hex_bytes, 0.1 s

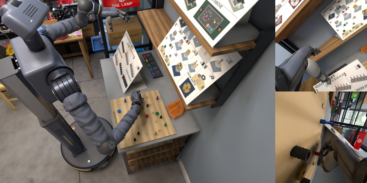R 18 1050 710, 59 54 59, -71 -1 71, 0, tips 17 36 106, 19 54 108, 6 44 67, -10 41 60, -21 40 54. L -111 590 918, 40 91 9, -89 41 -21, 96, tips 15 12 123, 21 -106 124, 4 -106 125, -13 -107 122, -28 -104 102. Base. Camera 1082, -1 81 58, 100 1 0

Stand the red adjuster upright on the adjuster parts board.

800800800800800800FFF8007ED8007FE814802800800800800800800800800800800800800800800800000800800800800800800800800800800800800800800800800800800
